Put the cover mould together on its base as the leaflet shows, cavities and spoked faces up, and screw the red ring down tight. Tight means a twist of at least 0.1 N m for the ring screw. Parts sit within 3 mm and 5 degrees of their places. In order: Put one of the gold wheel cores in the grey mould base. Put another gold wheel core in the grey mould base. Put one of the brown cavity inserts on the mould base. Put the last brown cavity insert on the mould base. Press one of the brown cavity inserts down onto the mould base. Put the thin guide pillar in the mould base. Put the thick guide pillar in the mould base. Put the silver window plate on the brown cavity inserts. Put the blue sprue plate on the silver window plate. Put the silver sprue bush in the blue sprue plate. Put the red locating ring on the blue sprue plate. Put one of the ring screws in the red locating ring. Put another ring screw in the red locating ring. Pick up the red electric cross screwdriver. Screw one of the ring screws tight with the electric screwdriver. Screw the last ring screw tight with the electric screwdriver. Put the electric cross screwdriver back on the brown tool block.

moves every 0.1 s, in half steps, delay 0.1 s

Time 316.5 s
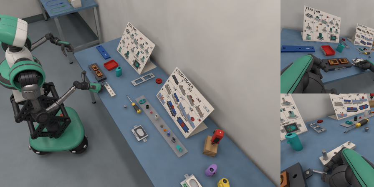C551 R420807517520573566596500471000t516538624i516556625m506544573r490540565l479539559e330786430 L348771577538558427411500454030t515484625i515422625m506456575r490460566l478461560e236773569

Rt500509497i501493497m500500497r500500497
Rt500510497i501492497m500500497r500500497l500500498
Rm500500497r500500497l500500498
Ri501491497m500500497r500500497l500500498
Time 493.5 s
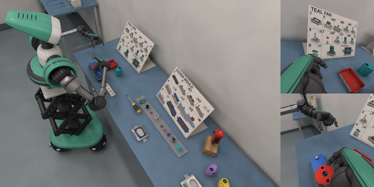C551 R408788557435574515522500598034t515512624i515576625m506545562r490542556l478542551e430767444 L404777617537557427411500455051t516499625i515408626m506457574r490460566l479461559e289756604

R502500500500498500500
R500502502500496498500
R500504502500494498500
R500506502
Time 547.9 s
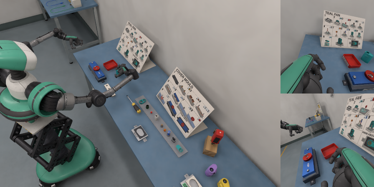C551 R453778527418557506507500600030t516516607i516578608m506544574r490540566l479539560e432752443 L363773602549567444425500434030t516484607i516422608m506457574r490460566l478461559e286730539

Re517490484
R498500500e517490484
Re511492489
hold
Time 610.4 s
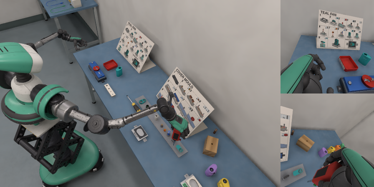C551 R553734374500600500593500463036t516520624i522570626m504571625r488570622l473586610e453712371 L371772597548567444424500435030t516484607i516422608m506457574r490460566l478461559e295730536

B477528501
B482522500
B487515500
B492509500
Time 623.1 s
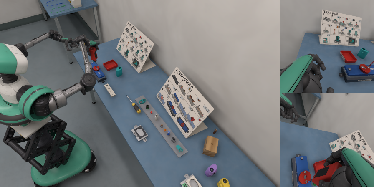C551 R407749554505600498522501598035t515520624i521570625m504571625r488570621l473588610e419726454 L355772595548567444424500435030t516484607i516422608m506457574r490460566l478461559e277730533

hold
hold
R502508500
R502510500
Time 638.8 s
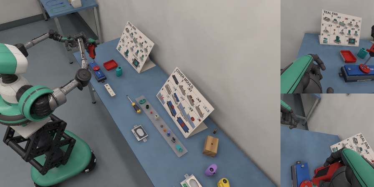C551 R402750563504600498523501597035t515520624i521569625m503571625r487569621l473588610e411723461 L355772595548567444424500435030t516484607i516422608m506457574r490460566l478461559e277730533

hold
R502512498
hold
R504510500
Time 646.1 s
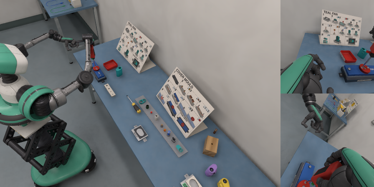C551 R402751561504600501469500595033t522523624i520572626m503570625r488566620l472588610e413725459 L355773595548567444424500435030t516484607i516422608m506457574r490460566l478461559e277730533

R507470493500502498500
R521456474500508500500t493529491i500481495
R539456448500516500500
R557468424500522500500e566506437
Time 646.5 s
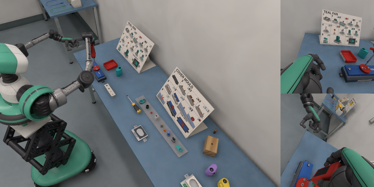C551 R405745558505600501472501596034t517521624i520571626m503571625r487568620l472588610e415724458 L355773596548567444424500435030t516484607i516422608m506457574r490460566l478461559e277730533

R567478411500526500500e571510423
R573484406500528500500e566512417
R573484406500528500500t497531490i500483495r501495499e556510418
R573486408500528500500e550506417
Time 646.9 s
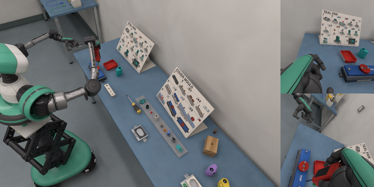C551 R420741538505600501492500600034t515521625i521570626m503571625r487569620l472588610e431727439 L356773595548567444424500435030t516484607i516422608m506457574r490460566l478461559e277730533

R575488410498530500500
R580490414498530500500
R582490415498530500500
R584492417500530500500
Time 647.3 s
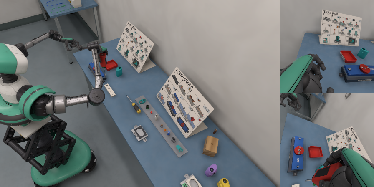C551 R435739520505600499513500599034t514521624i522569625m503571625r488570621l473588610e438727422 L355773595548567444424500435030t516484607i516422608m506457574r490460566l478461559e277730533

R586494419500530500500
R589498421500530500500
R587498423498530500500e510486423
R587498423498530500500
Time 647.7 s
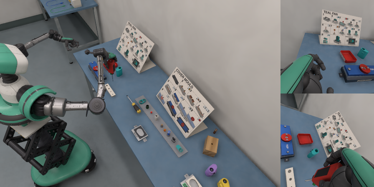C551 R450739506505600499531499595034t514521624i522569625m503571625r488570621l473588610e441727410 L355773595548567444424500435030t516484607i516422608m506457574r490460566l478461559e277730533

R587496423500530500500
R589498423500530500500
R591496425500530498500
R591498427498530498500
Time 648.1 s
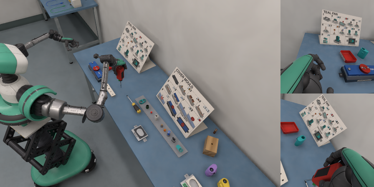C551 R468738489504600498550500586034t514521624i522569625m503571625r488570621l473588610e442724395 L355773595548567444424500435030t516484607i516422608m506457574r490460566l478461559e278730533

R594496430500530500500
R596498432500530500500i499485496
R596496434500530498500
R598496436498530498500
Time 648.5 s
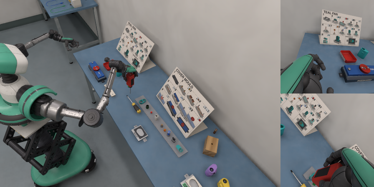C551 R489738473504600497569499572034t514521624i522569625m503572625r488570621l473588610e440721385 L355773595548567444424500435030t516484607i516422608m506457574r490460566l478461559e278730533

R598496440500530498500
R600496440500530498500
R600496440500530498500
R598494438500530498500e506490518
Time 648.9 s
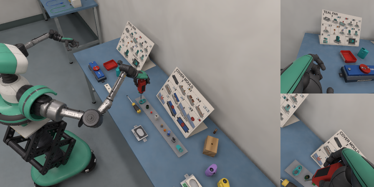C551 R507738461504600496581499558034t514521624i522569625m503572625r488570621l473588610e440721385 L355773595548567444424500435030t516484607i516422608m506457574r490460566l478461559e278730533

R596494436500530498500t500530490m501490497
R589494429500530498500
R580494420500530498500
R567494407500528498500
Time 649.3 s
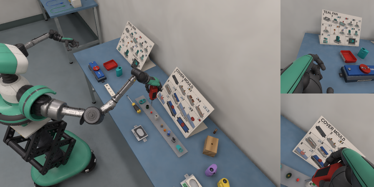C551 R525738447502600496592500540034t514521624i522569625m503572625r488570621l473588610e441719388 L356773595548567444424500435030t516484607i516422608m506457574r490460566l478461559e277730533

R552494396498526498500
R537496390498522498500
R525498387500520498500
R518498384500520498500
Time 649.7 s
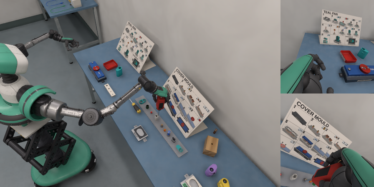C551 R535738426502600495597499524034t514521624i522569625m503572625r488570621l473588610e441718386 L356773595548567444424500435030t516484607i516422608m506457574r490460566l478461559e277730533

R515496384500520498500t501530490r500493498
R513496384498520500500
R513498384498518500500
R511498392500518500500
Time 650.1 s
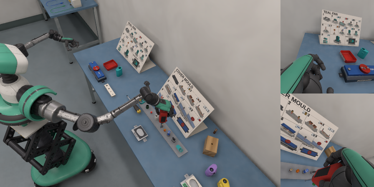C551 R537738402502600494600499510034t514521624i522569625m503572625r487570621l473588610e437715375 L355773595548567444424500435030t516484607i516422608m506457574r490460566l478461559e277730533

R512496400500516500500
R510496415500514500500
R509496429498512500500
R507496445498510498500
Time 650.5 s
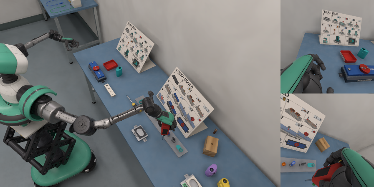C551 R539737382501600494600499499034t514521624i522569625m503572625r487570621l473588610e435713370 L355773595548567444424500435030t516484607i516422608m506457574r490460566l478461559e277730533

R504496461
R502496478500504500500
R499496492500502500500
hold
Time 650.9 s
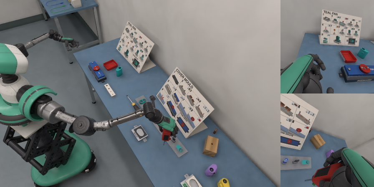C551 R540737375501600494600499495034t514521624i522569625m503572625r487570621l473588610e435712369 L355773595548567444424500435030t516484607i516422608m506457574r490460566l478461559e277730533

hold
hold
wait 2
R496498500
hold
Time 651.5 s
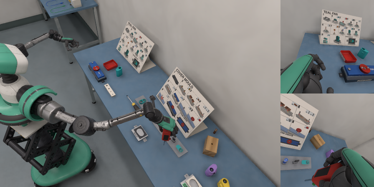C551 R540737376501600494600498495034t514521624i522569625m503572625r487570621l473588610e435712369 L356773595548567444424500435030t516484607i516422608m506457574r490460566l478461559e277730533

hold
hold
hold
Rt502530491i498485496 B503496500
B509489500
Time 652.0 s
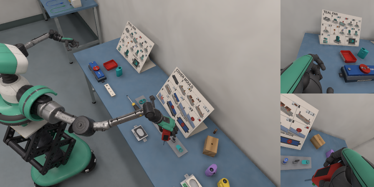C551 R540737376502600494600498495034t514521624i522569625m503572625r487570621l473588610e434712368 L356773595548567444424500435030t516484607i516422608m506457574r490460566l478461559e277730533

B516481500
B521474500
B527467500
B532461500
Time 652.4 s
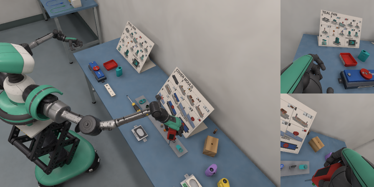C551 R550737377502600494600498495034t516521624i520570625m503571625r487569620l473588610e443712369 L366773597548567444424500435030t516484607i516422608m506457574r490460566l478461559e286730534

B536456500
Rt499530490r501494498 B539453500
B541450500
B542449500
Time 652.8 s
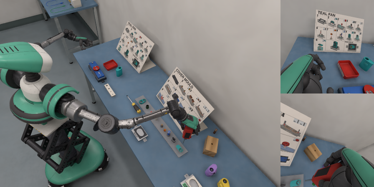C551 R573737379502600494600498495034t516521624i520570625m503571625r487569620l473588610e465712372 L389772599548567444424500435030t516484607i516422608m506457574r490460566l478461559e308730536

B542449500
B541451500
B538454500
B534458500
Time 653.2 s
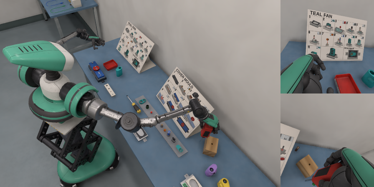C551 R603738383501600494600498495034t516521624i520570625m503571625r487569620l473588610e497712376 L419773603548568444424500435030t516484607i516422608m506457574r490460566l478461559e340730540

B530464500
B525470500
B519477500
B512485500
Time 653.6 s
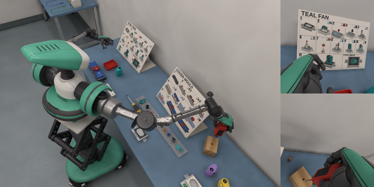C551 R618738385501600494600499495034t516521624i520570625m503571625r487569620l473588610e511712377 L434773605548568444424500435030t516484607i516422608m506457574r490460566l478461559e354730542

B506493500
hold
hold
Rt498530490m502491497
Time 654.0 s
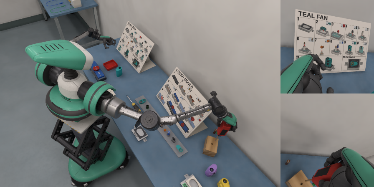C551 R621737385501600494600498495034t516521624i520570625m503571625r487569620l473588610e516712378 L437773605548567444424500435030t516484607i516422608m506457574r490460566l478461559e359730543

hold
hold
hold
hold
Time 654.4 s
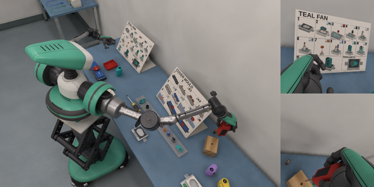C551 R621738385501600494600498495034t515521624i520569625m504571625r487569620l473588610e516712378 L437773605548567444424500435030t516484607i516422608m506457574r490460566l478461559e359730543

R496500500498506500500
R498508502496512500500
R501516506496516502500
R501520506496518502500
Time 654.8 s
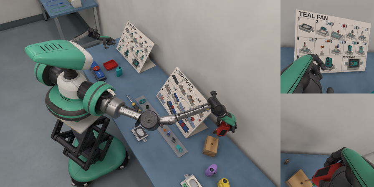C551 R621739385500600492599499488034t515521624i520569625m504571625r487569620l473588610e516713379 L437773605548567444424500435030t516484607i516422608m506457574r490460566l478461559e359730543

R501520506496520502500
R498518504494518503500
R498518502496512500500
R498520500498506500500
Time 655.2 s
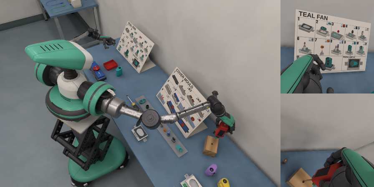C551 R621744386498599490597500477034t515521624i520569625m504571625r487569620l473588610e517714381 L437773605548567444424500435030t516484607i516422608m506457574r490460566l478461559e359730543

R498514500
hold
R498496500
hold
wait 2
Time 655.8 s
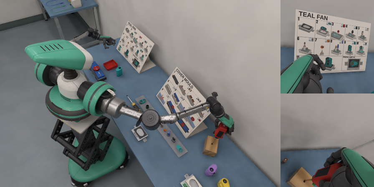C551 R621746386498599490597500476034t515521624i520569625m504571625r487569620l473588610e517715381 L437773605548567444424500435030t516484607i516422608m506457574r490460566l478461559e359730543

R498510498
R500524498
R500534498
R498538500
R496540500
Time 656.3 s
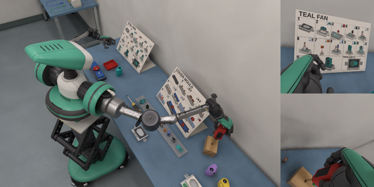C551 R622750386498599489597500476034t515521624i520569625m504571625r487569620l473588610e517715380 L437773605548567444424500435030t516484607i516422608m506457574r490460566l478461559e359730543

R496540500500502502500
R498534500
R498530500
R498516498
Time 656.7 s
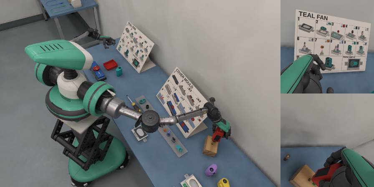C551 R621759386497599489597500475034t515521624i520569625m504571625r487569620l473588610e516715379 L437773605548567444424500435030t516484607i516422608m506457574r490460566l478461559e359730543

hold
hold
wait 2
R498496502
R498494502
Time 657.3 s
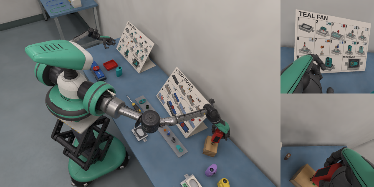C551 R621761386497599489597500475034t515521624i520569625m504571625r487569620l473588610e516715378 L437773605548567444424500435030t516484607i516422608m506457574r490460566l478461559e359730543

hold
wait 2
R498500500
R498504500
R498508500
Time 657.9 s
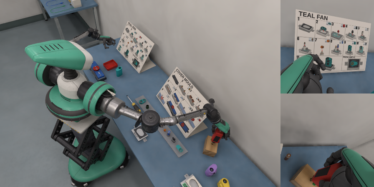C551 R622761386497599489597500475034t515521624i520569625m504571625r487569620l473588610e516715379 L437773605548567444424500435030t516484607i516422608m506457574r490460566l478461559e359730543

R498508500
R498508500500498500500
R496508500
R498496500500500500500
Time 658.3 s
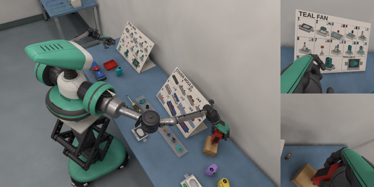C551 R622763386498599489597500476034t514521624i520569625m504571625r487569620l473588610e516715378 L437773605548567444424500435030t516484607i516422608m506457574r490460566l478461559e359730543

hold
hold
hold
hold
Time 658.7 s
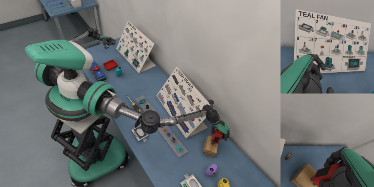C551 R622763386498599489597500476034t514521624i521569625m504571625r488569620l473588610e516715378 L437773605548567444424500435030t516484607i516422608m506457574r490460566l478461559e359730543

hold
R498496500t500527492i500486496m500491497r501494498
Rt500513498i500494499m500496499r500497499l500501500
Rt500499500i499500500m501500500r500501500
R498494500i499501500m501501500
R498478500t500499500i500502500m500502500r500502500l500502499
R500458500t500499500i500502500m500503500r500503500l500502499
R500428500t500497500i500504500m500504500r500504500l500504499
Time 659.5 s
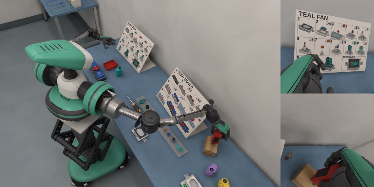C551 R621761386498599489597500476039t514518624i520571626m505573625r487571620l472589609e516715378 L437773605548567444424500435030t516484607i516422608m506457574r490460566l478461559e359730543

R498410498502498500500t500493500i500510500m500509500r500510501l500509497
R485404493510496499500t500488500i500515500m500513500r500515501l500512495
R471416489522494498500t500489500i500514500m500512500r500514501l500509495
R458442484532492497500m500507500
